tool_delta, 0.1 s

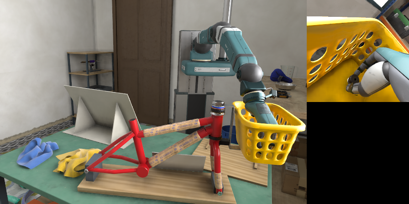R 335 299 609, 0 100 0, 3 0 -100, 14, tips 16 26 125, 15 65 125, 7 44 70. Base. Camera 1234, 0 26 97, 100 -2 0

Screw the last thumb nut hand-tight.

R499500500500500500499t488502500i510499500m500500499 B500500500
